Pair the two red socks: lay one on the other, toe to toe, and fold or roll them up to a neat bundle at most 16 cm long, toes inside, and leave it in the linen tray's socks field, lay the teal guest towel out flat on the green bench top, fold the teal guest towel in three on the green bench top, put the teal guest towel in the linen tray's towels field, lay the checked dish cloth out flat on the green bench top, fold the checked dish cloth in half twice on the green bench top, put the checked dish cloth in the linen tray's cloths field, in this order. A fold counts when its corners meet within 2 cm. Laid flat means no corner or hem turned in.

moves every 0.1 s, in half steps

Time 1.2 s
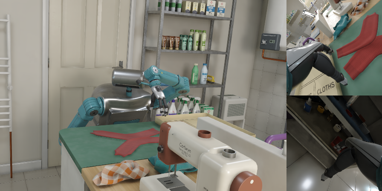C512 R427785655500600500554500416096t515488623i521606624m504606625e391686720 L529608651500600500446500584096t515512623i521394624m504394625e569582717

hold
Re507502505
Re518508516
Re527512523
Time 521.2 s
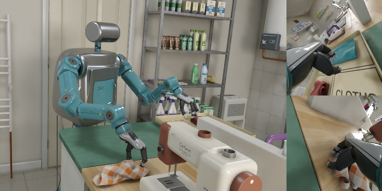C512 R503635537500600500586500449031t515523625i521570625m504570625e425591591 L575615661520597485424525560030t515476624i521431625m504430625e516610738

R500506500
R500508500
R500510500
Rt500501499
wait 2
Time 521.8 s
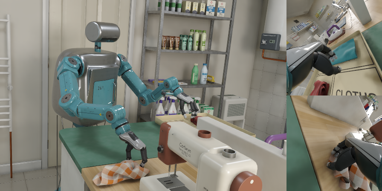C512 R503635537500600500586500449031t515523624i521570625m504570625e425591592 L575615661520597485424525560030t515476624i521431625m504430625e516610738

hold
Rt500502500
Rt501507499i500496499m500498499
Rt501513498i500493499m500496499
Rt501515497i500491498m500495499
Rt501512497
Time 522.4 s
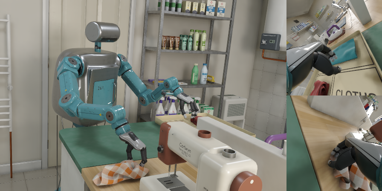C512 R503635537500600500586500449017t516533622i521564624m504567624e425591592 L575615661520597485424525560030t515476624i521431625m504430625e516610738

Rt501508498i500494499m500496500
R498508501t500505499m500496500
R498508501t500504499i500496499
Rt500505499i500496499m500496499
Rt500506499i500495499m500496499
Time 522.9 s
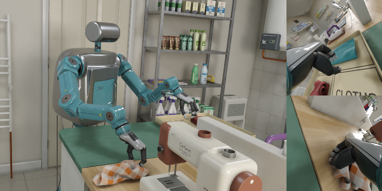C512 R504635537501600500586499449008t516538621i521560623m504563624e425591592 L575615661520597485424525560030t515476624i521431625m504430625e516610738

R498510501
Ri499495499m500497500
Rt500506498i499494499m500497500
hold
Rm500496499
R497510499t500507498i500494498
hold
Rt500508498
Ri500493498
Rm500496499
Rt500508497
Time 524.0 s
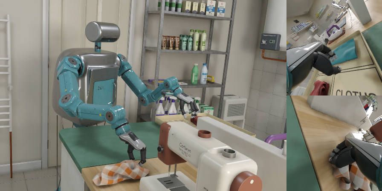C512 R504635537501600500586499449004t517540622i521558624m504559624e425591592 L575615661520597485424525560030t515476624i521431625m504430625e516610738

hold
hold
R497496502t500509497
R495480503502500503500
R496470505502500503500m501496499
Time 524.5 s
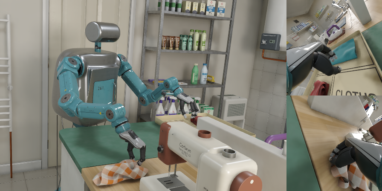C512 R503634538500600500586500449000t517542622i521557624m504557624e424591591 L575615661520597485424525560030t515476624i521431625m504430625e516610738

R498464505i500493498
R497466511499500498500
R496466514497500495500
R494466517496500493500t500508498m500497499
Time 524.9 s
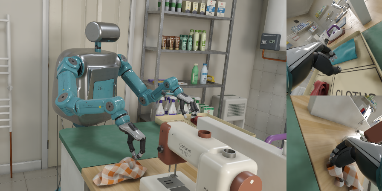C512 R502625540502600499586498449000t517542622i522557624m505557624e421590590 L575615661520597485424525560030t515476624i521431625m504430625e516610738

R494464522496500493500i499493497
R494466526497500495500i499492497
R496468525499500494500t500508497m500497499
R497480515i499491497
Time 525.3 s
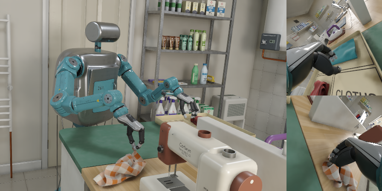C512 R501618545506600496586493449000t517543622i521557624m505554624e415591589 L575615661520597485424525560030t515476624i521431625m504430625e516610738

hold
R501500502500498500500
Rt500509497m500498500
R500502500
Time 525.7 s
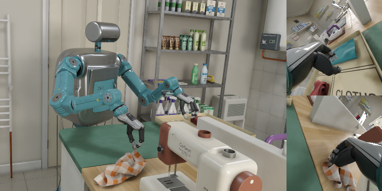C512 R502618546506600497586493450000t516542622i521557625m505554624e415591589 L575615661520597485424525560030t515476624i521431625m504430625e516610738

R495500498500502500500t500507497i500492497m500499499
R483498498501508502500t499497500i500501500m500507501
R474494499502512503500t499484501i500512500m500514501
R469494499503514505500t499478502i500517501m500515501
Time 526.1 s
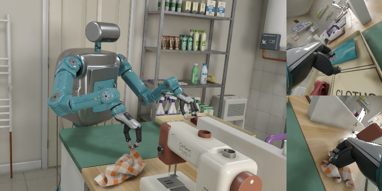C512 R498617545505600497584494445005t516539623i521559625m504560624e412591589 L575615661520597485424525560030t515476624i521431625m504430625e516610738

R469494499503514505500t499480502i500516501m500515501
R468494500503514505500
R468494500502514503500
R468494500502514503500
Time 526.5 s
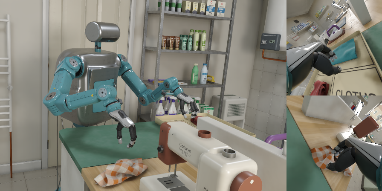C512 R490616546502600498577498436040t515519625i521574626m504574625e408590588 L575615661520597485424525560030t515476624i521431625m504430625e516610738

R473496501502512503500
R487498501
hold
R500500500
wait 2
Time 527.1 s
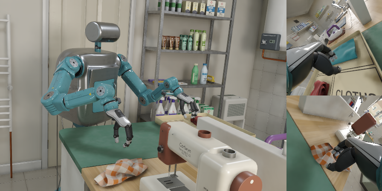C512 R488615546500600499574499433040t515519625i521574626m504574625e405589588 L575615661520597485424525560030t515476624i521431625m504430625e516610738

hold
hold
R500498500
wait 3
R521506504501508502500t500505500i500495500m500495500
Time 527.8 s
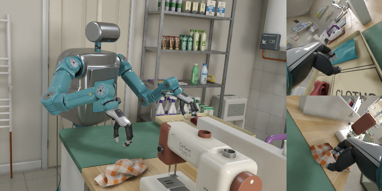C512 R488615546500600499574499433040t515519625i521574626m504574625e405589588 L575615661520597485424525560030t515476624i521431625m504430625e516610738

R542512509503518501500t501506499i500497499m500498499
R552514510500522500500t500504500i500498500m500498500
R548514507500520500500t500503500i500498500m500499500
R541518507500520500500t500507499i500495500m500497500
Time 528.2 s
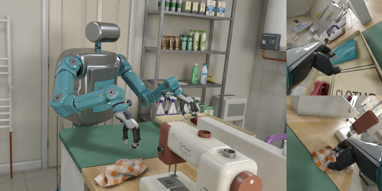C512 R497618547500600500564500423033t515524624i521571625m504572625e416591590 L575615661520597485424525560030t515476624i521431625m504430625e516610738

R536522507500520500500t500501500i500499500m500499500
R531522506500518500500t500498500m500499500
R525522504500514500500i500502500
R524522502500512500500
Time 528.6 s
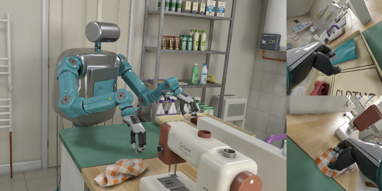C512 R504622548500600501553501415030t515524624i521570625m504570625e424593592 L575615661520597485424525560030t515476624i521431625m504430625e516610738

R522526502500512500500t500499500
R517530502498512501500
R514528504498512501500
R508518502
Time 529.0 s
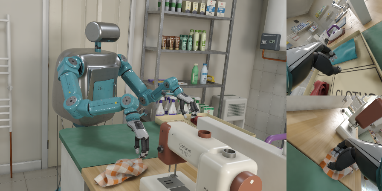C512 R508628549499600501545501411031t515524624i521570625m504570625e430594595 L575615661520597485424525560030t515476624i521431625m504430625e516610738

R503506501499502498500
hold
hold
R497508499
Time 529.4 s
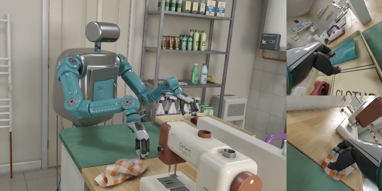C512 R508629549500600500544500410031t515524624i521570625m504570625e430595595 L575615661520597485424525560030t515476624i521431625m504430625e516610738

R496516500
R497518499
R499516498
hold
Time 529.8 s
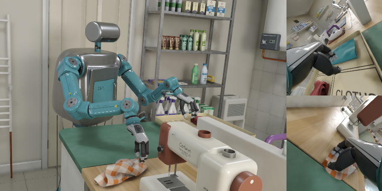C512 R508632549500600500545500410031t515524624i521570625m504570625e429596596 L575615661520597485424525560030t515476624i521431625m504430625e516610738

R498504501
hold
hold
hold
R500504500
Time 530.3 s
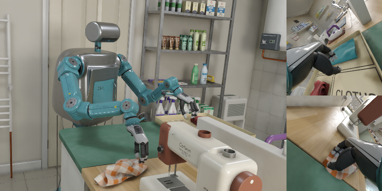C512 R508633549500600500545500410031t515524624i521570625m504570625e429597596 L575615661520597485424525560030t515476624i521431625m504430625e516610738

R500506500
R500508500
R500506500
R500506500
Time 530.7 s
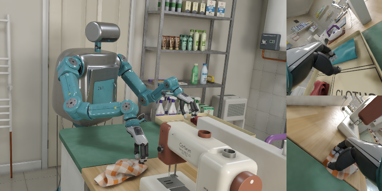C512 R508634549500600500545500410031t515524624i521570625m504570625e429597596 L575615661520597485424525560030t515476624i521431625m504430625e516610738

R500508500
R500508500
R500506500
R500508500
hold
Rt500501500m499500500
Ri501500500
Rt500503500i500498500m500498500
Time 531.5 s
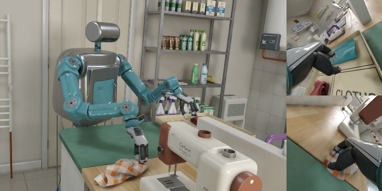C512 R508635549500600500544500410031t515523624i521570625m504569625e429597596 L575615661520597485424525560030t515476624i521431625m504430625e516610738

Rt500505500i500496500m500495500
hold
Rt500505500i500496500m500495500
Rt500505500i500496500m500495500
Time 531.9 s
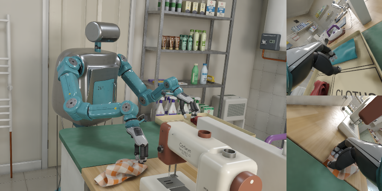C512 R508635549500600500544500410023t515527624i521565625m504564625e429597597 L575615661520597485424525560030t515476624i521431625m504430625e516610738

Rt500505500i500496500m500495500
Rt500505500i500496500m500495500
Rt500506500i500495500m500495500
Rt500507499i500495500m500495500
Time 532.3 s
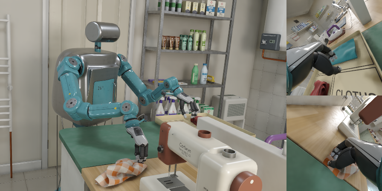C512 R508635549500600501545500410015t514529625i521560625m504558625e429597596 L575615661520597485424525560030t515476624i521431625m504430625e516610738

Rt501502499i500495500m500495500
Ri500495500m500495500
R500506500i500495500m500495500
Ri500495500m500495500
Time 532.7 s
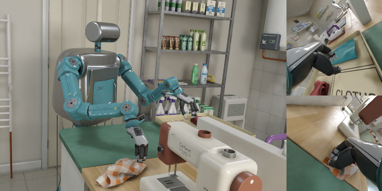C512 R508635549500600500544500410007t515531624i521554625m504552625e429597596 L575615661520597485424525560030t515476624i521431625m504430625e516610738

R498508501i500495500m500495500
Ri500495500m500495500
R499508503i500495499
Rt500505499i500497499m500499499
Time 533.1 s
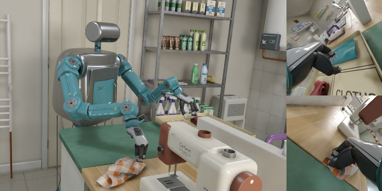C512 R508635549500600500544500410002t515530624i521548625m504548625e429597596 L575615661520597485424525560030t515476624i521431625m504430625e516610738

Rt501511498i500494498m501497499
Rt501517495i499492496m501495497
R500508500t502517495i499492496
Rt501516495m500495497
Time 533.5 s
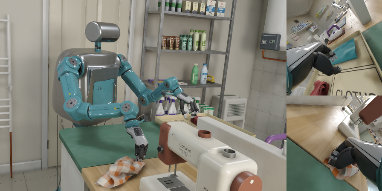C512 R508635549500600500544500410000t515534623i521548625m505547625e429597597 L575615661520597485424525560030t515476624i521431625m504430625e516610738

Ri499491496
Rm500495498
hold
R499500503
R500486504
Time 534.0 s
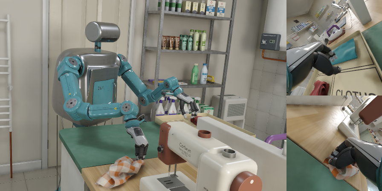C512 R508635549500600500545500410000t515535624i521548625m504547625e429597597 L575615661520597485424525560030t515476624i521431625m504430625e516610738

R498470505
R498458508
R495456512499498498500
R495454512496496498500
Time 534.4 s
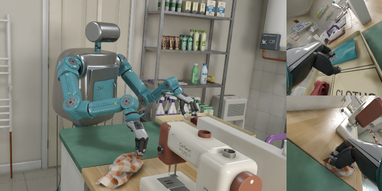C512 R507627551501600500545500411000t515535624i521548625m504546625e428596595 L575615661520597485424525560030t515476624i521431625m504430625e516610738

R494452515494494497500
R492448518491494496500
R489446520493494495500
R490444522493492495500
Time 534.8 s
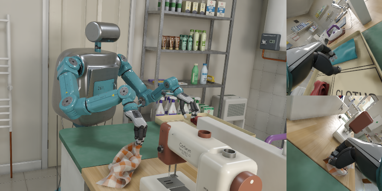C512 R506616554504600494549493413000t515535624i521548625m504547625e424595593 L575615661520597485424525560030t515476624i521431625m504430625e516610738

R487442526494492497500
R483440530494492497500
R484450525494494497500
R491474512
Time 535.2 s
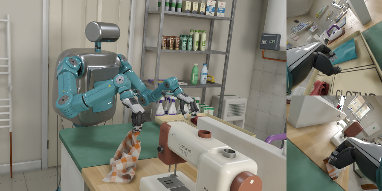C512 R503604560508599489553486416000t515535624i521548625m504547625e421593591 L575615661520597485424525560030t515476624i521431625m504430625e516610738

hold
hold
hold
R501500502
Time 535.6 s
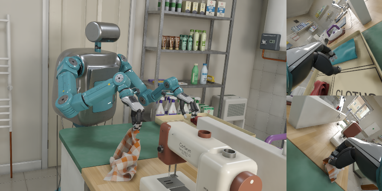C512 R502603560507599489553486416000t515535624i521548625m504546625e421593591 L575615661520597485424525560030t515476624i521431625m504430625e516610738

hold
hold
R498496501
R497470511493496495500
R495444519487490489500e484486488
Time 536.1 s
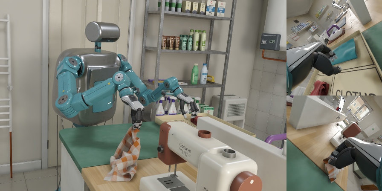C512 R502601561509599487554484417000t515535624i521548625m504547625e421592591 L575615661520597485424525560030t515476624i521431625m504430625e516610738

R492434523486488487500
R490436524486488487500
R491436521484490488500
R490438519484490488500
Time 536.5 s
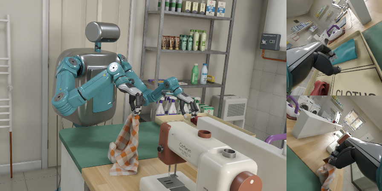C512 R501587566520595477559470425000t515535624i521548625m504546625e417589589 L575615661520597485424525560030t515476624i521431625m504430625e516610738

R489440520484488488500
R487444521486488487500
R486444524486492487500
R487446526486494487500
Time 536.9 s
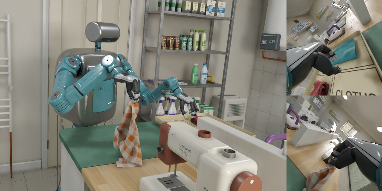C512 R499574570530590468561456434000t515535624i521548625m504546625e414587587 L575615661520597485424525560030t515476624i521431625m504430625e516610738

R488448527488494486500
R488448527488496486500
R488450527489496488500
R488454527489496488500e494486494
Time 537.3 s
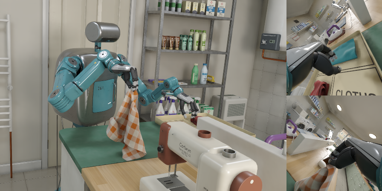C512 R497562576540583461558444441000t515535624i521548625m504546625e414585586 L575615661520597485424525560030t515476624i521431625m504430625e516610738

R486454528488496486500
R485454529486496487500
R486454528486494487500
R487458526489494488500
